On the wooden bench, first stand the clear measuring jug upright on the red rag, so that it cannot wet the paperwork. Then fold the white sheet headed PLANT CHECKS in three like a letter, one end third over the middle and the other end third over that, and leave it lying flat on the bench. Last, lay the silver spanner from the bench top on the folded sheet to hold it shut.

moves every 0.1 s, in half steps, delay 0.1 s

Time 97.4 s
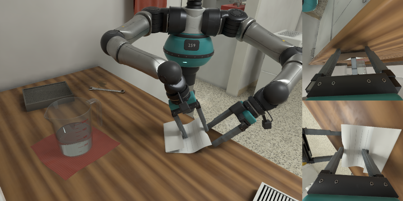C530 R540618397543590500410543500061e467558445 L550621398429571500499500400080e633570451

R499508501 L463500499
R499508501501500499500 L469494498
R499506501500500494506 L475488501
R499504501501500487500 L475486501
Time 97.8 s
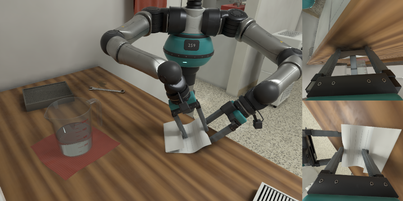C530 R540617397544590500410544501061e467559446 L543620398429571500499500400080e629570448

R497502500501500482500 L470488500
R496500502500500476500 L469492498
R496500502502500472500 L469496498
R494500500502500472500 L473502500
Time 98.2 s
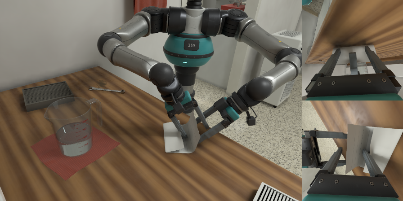C530 R540616397557582499418557500066e462563450 L537618398429571500499500400080e626570446

R493500502500500473500 L476504500
R496502502501500482500 L479506499
R499506501501500490500 L483508501e490498493
L489510500
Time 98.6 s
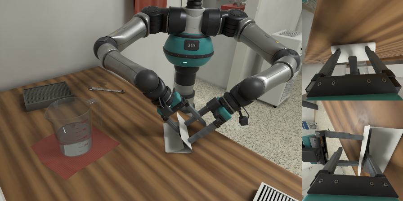C530 R539614397569572499428569500066e459567453 L532619398429571500499500400080e623570444

L493510499
L494512497
L496512499
hold
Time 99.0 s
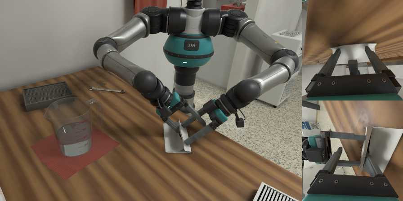C530 R539614397570571499429570500066e458567453 L530621398429571500499500400080e621571444

hold
hold
L500504500
L500506500
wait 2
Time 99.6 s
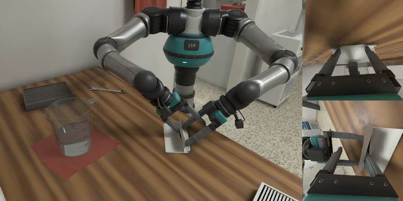C530 R539614397570571499429570500066e458567453 L530621398429571500499500400080e621571444

hold
L500506500
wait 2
R499506501501500499504
R499494501501500501500
R494482500502500504505
R490472499500500506500
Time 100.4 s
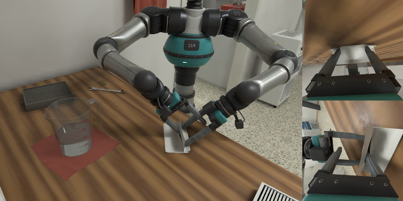C530 R538613397569572500428569501074e458566453 L530621398429570500499500400080e621571444

R487474499499500507503
R480482501500500511500
R470490500501500514500
R462498500501500520500
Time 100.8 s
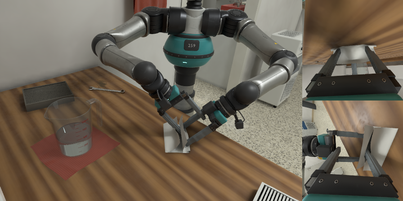C530 R535609397564577500423564501077e457561453 L530621398429570500499500400080e621571444

R456508500501500525500
R455514499500500530500
R453518501500498535493
R456518500500498538500
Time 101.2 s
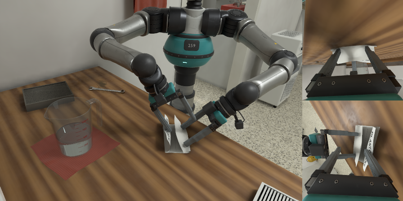C530 R526610397550586500414550501077e456558452 L530622398429571500499500400080e621571444

R460518499500500535488 L500502500
R467520500500500535500
R472522501500500533491
R479522499500500527500
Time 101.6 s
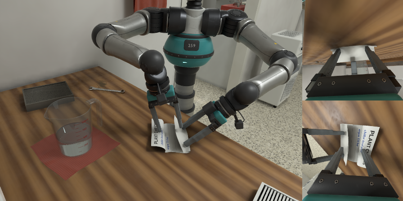C530 R517615397522598500402522501055e461553449 L530622398429571500499500400080e621571444

R484520499501500520496
R493514499501500514493
R497510500499500510500
R499506501500500506503
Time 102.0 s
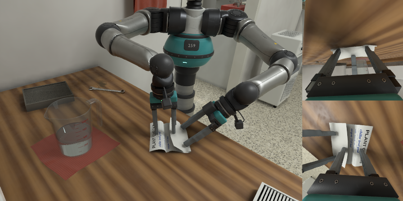C530 R514618397508600500400508501045e464552447 L530622398429571500499500400080e621571444

hold
hold
hold
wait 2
L500490500
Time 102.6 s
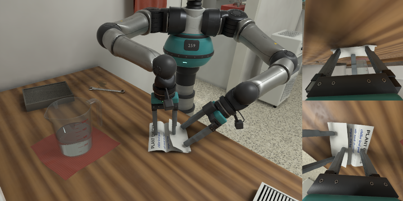C530 R514619397507600500400507501048e464552446 L530622398429571500499500400080e621571444

L497482500
L487482499
L477490501
L476498500
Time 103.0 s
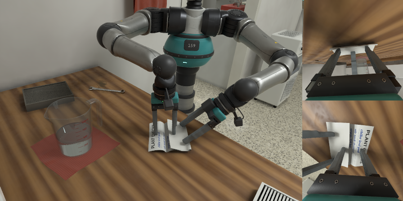C530 R514619397507600500400507501048e464552447 L528619398429571500499500400080e621570443

L482506499
L490510499
L497512500
R500492500 L500512500
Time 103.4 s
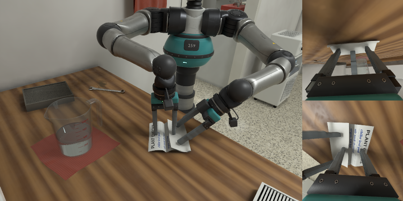C530 R514619397507600500400507501048e464552447 L525620398429571500499500400080e618571442

R499480499 L500510500
R496464499500500497500 L500506500
R493452499498500493500
R489448500500500492500
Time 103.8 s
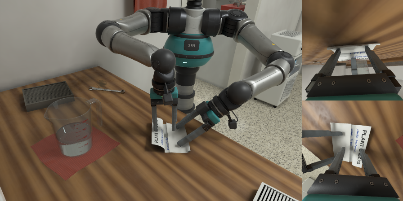C530 R513612397509600500400509501048e462549448 L525622398429571500499500400080e618572442

R486452501501500490500e482474513
R484464499501500493500e484480512 Le500498500
R484476499501500496500
R490488499500500497500
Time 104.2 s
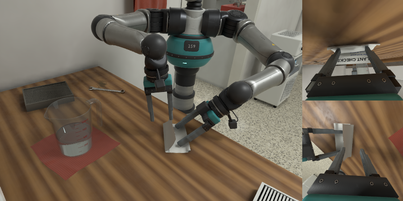C530 R510603397515599500401515501048e459545450 L525621398429571500499500400080e618571442

hold
hold
hold
hold
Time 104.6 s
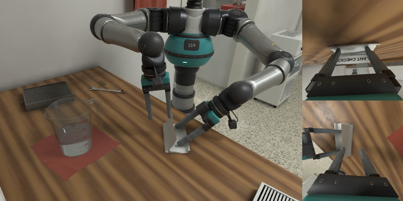C530 R509603397515599500401515501048e458546450 L525622398429571500499500400080e618571442

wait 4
R506516500500500503486
R514532499500500503472
R518540501500500503500
R520540499500500506500
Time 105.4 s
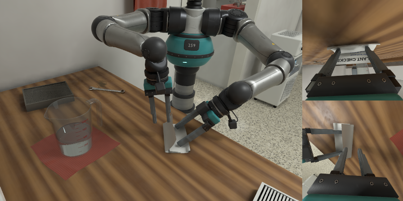C530 R512609397513599500401513501024e460548449 L525622398429571500499500400080e618571442

R521536501500500506500
R520530499499500504500
R514522499499500504500
R511516500
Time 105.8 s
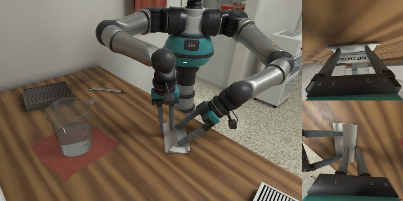C530 R516615397509600500400509501020e464550446 L525622398429571500499500400080e618571442

R508510500500500503500 L503494500
R506506500500500506500 L506488500
R504504501500500506500 L517484499
R503506500500500506500 L527486500
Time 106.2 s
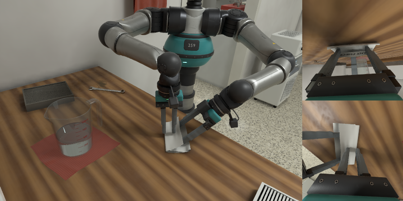C530 R517617397506600500400506501020e467551445 L527620398429571500500500400080e619570443

R504510498 L527490509
R506512500499500504500 L523494519
R506512500499500507500 L512496525
R506512500500500508500 L503498527
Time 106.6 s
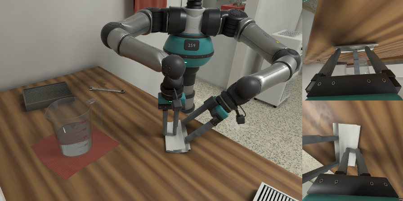C530 R518620397502600500400502501020e469551444 L531618402429571500500500400080e625570445

R503512500 L492502517
R501512501 L483506506
R499510501 L483510501
R500506500 L490512499
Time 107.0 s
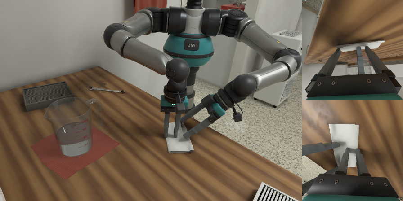C530 R519622397499600500400499501020e471552443 L529619404429571500499500400080e625570445

hold
hold
hold
L500492500
L500484500500498500500e506484497
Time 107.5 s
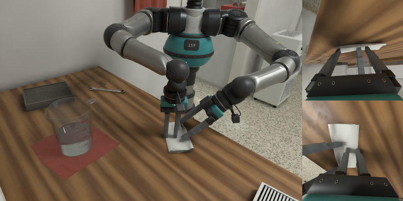C530 R519622397500600500400500501020e471552443 L529619404429571500499500400080e624571445

L503484497500490500500
L506494497500484500500
L503506497500488500500
L501516499
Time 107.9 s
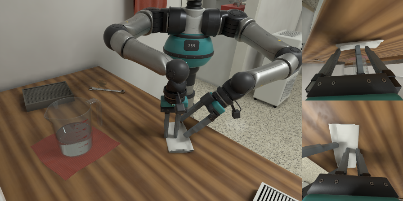C530 R519622397500600500400500501020e471552443 L529618404430571494508500400080e626568445

L500520500
L500516500
L500514500
L500512500
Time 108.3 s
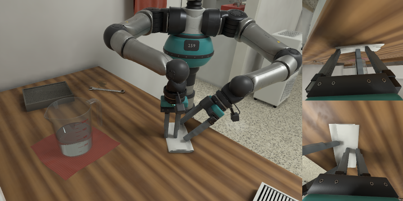C530 R519622397500600500400500501020e471552443 L529621404430571494508500400080e626570446

L500508500
L501504499
L500488497
L501474490
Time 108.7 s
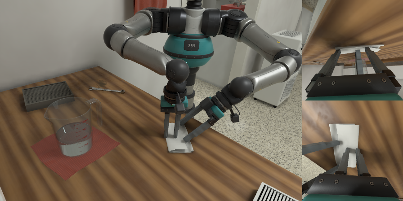C530 R519622397500600500400500501020e471552443 L529621403430571494508500400080e626570446

L503476459
L506490432
L503506446
L502518477
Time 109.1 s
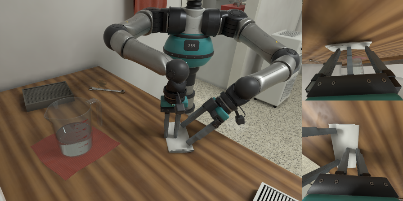C530 R519622397500600500400500501020e471552443 L530618394430571494508500400080e622569443

L501522493
L500522497
L500514500
hold
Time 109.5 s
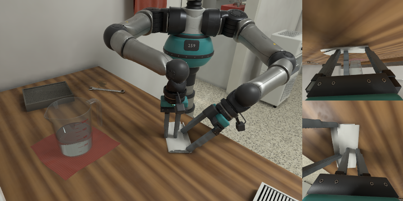C530 R519622397500600500400500501020e471552443 L530622392429571494508500400080e620572443

hold
L503500500
L504496501
L510494501
L516498501e511490502
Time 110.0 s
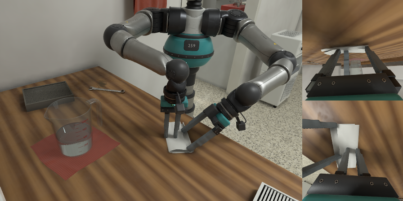C530 R519622397500600500400500501020e471552443 L531621392430571494508500400080e620571443

L511506500
L506512500
L503510500
L501504501
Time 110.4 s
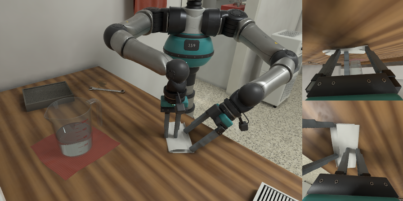C530 R519622397500600500400500501020e471552443 L533622392429571494508500400080e622571444

L500490503
L496474510
L483474539500500500500
L476488565
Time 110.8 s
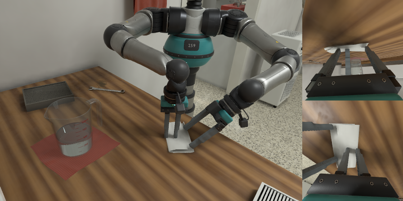C530 R519622397500600500400500501020e471552443 L531618396430571494508500400080e624569444

L481504553
L492516523
L497516506
L501512501
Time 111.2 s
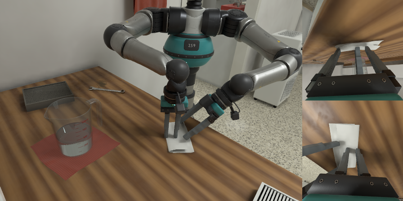C530 R519622397500600500400500501020e471552443 L529620404430571494508500400080e626570446

L507508501
L511504500
L513500501
L513502501
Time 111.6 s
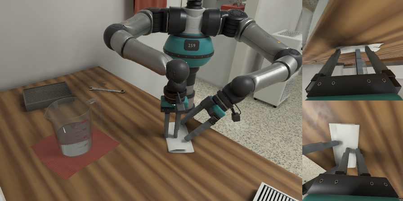C530 R519622397500600500400500501020e471552443 L531621404430571494508500400080e627570447

L508508500
L503512500
L503510500
hold
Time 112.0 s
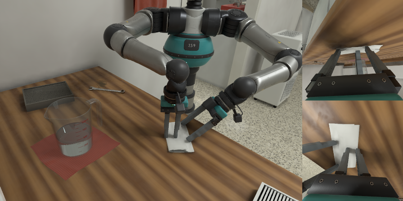C530 R519622397500600500400500501020e471552443 L532622404429570494508500400080e628571447

hold
R499502499500500497500 L501490499
R499500499500500492500 L497472500e501478493
R499498501499500483500 L482470502500504500500
R499496501500500476500 L466482504500510500500
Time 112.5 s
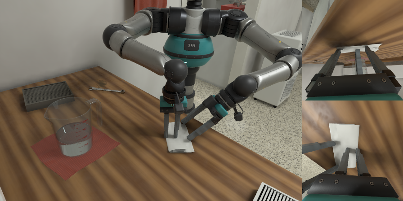C530 R519622397504600500400504501020e468553445 L531618404429571494508500400080e627568446

R500496500500500470500 L456492503
R499496499502500469500 L455496499
R500494500500500467500 L455502499
R499494499499500469500 L456508498
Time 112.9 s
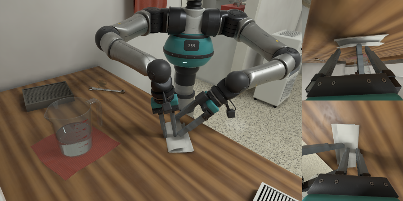C530 R519621397526596500404526501020e459557450 L522616404429571498504500400080e619568442

R499496499501500479500 L472514498
R499498499500500489500 L487520499
R500500500500500494500 L497524500
L500524500
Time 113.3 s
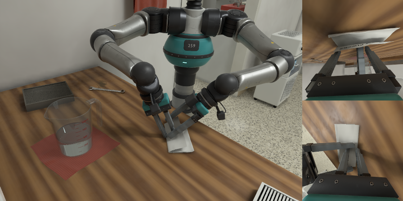C530 R518620397540592500408540500020e456559453 L517620404429571497504500400080e616571441

L500514500
L500504500
L501490499
L501476490e498480493
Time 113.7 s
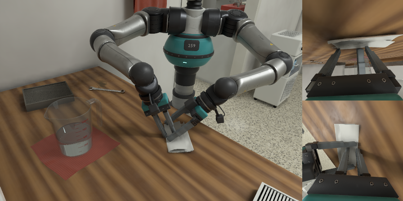C530 R518620397540591500409540501020e456559453 L516622404429570497504500400080e616572441

L501476457
L501490431
R500500500 L502506448
L502516477
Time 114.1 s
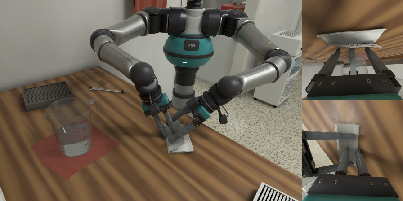C530 R518620397540592500408540500020e456559453 L517618395429571497504500400080e611569439

L500522494
L499520499
L500512500
hold
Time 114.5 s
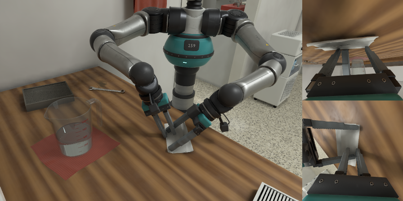C530 R518620397540592500408540500020e456559453 L517622392429570497504500400080e609572439

hold
hold
R500498500 L501506501
R500492500e500486500 L501498501e499490499
R501480499e500474500 L501486501e499478499
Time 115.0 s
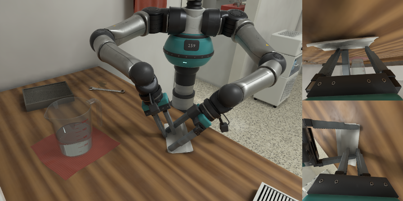C530 R518619397540591500409540501020e456558453 L517621393429571497504500400080e609571439

R500470500e500466500 L500470500e499466499
R500460500e500462500 L500460500e499460499
R499450499e499456501 L500450500e501454499
R500452500e499456501 L500452500e501456499
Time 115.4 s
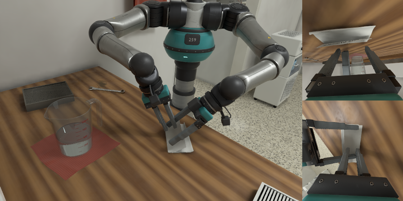C530 R518610397540591500409540500020e456550453 L517613392429571497504500400080e609563439

R500458500e499460501 L500458500e500460500
R500462500e500462500 L500460500e500460500
R500460500e500460500 L500458500e500460500
R500460500e500458500 L500460500e500460500
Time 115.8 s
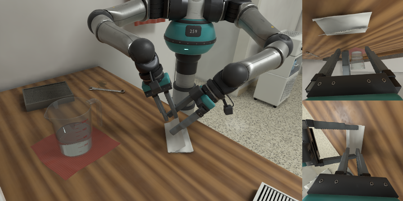C530 R518601397540592500408540500020e456541453 L517603392429571497504500400080e609553439

R500462500e500460500 L500464500e500460500
R500462500e500462500 L500462500e500462500
R500460500e500462500 L500460500e500462500
R500460500e500462500 L500460500e500462500
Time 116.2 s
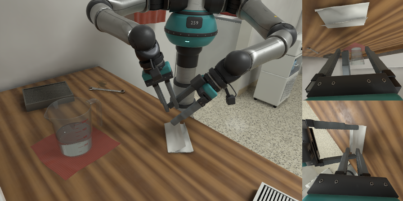C530 R518592397540592500408540500020e456532453 L517594392429571497504500400080e609545439

R500464500e500462500 L500462500e500462500
R500462500e500462500 L500462500e500462500
R500464500e500462500 L500464500e500462500
R500464500e500462500 L500464500e500462500
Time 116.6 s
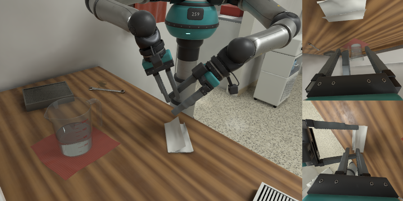C530 R518584397540592500408540500020e456523453 L517586393429571497504500400080e609536439

R500464500e500464500 L500464500e500464500
R500470500e500468500 L500472500e499468501
R500484500e500476500 L500484500e497478503
Le499490501
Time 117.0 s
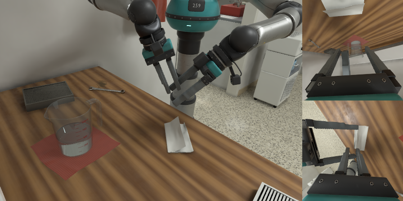C530 R518577397540591500409540500020e456516453 L517580392429571497504500400080e609529439

hold
hold
hold
hold
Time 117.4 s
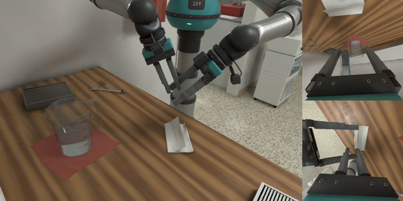C530 R518578397540592500408540500020e456516453 L517580392429571497504500400080e609529439

R468512541500480508504 L534496504
R438526582501458517508 L567492510
R422534602502450524500 L585490508
R399548616507448531500 L614488482
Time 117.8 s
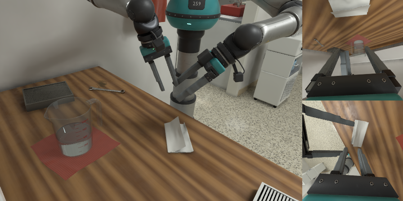C530 R513579406534594503408533479033e451515457 L519580401428569502501504400080e614530441

R503500494501502499500 L502498491500498500500
hold
R522492485503502497504 L519492485500502500500
R499498504
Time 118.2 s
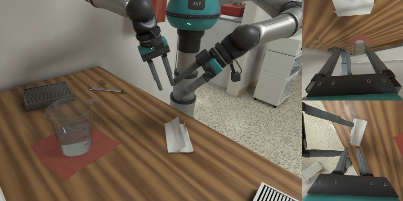C530 R514579405535594502408534481032e451516457 L520580400428569501502504400080e615531442

L494500503
R493500499 L507500498
R474500498 L538498497
R451500503 L564494499
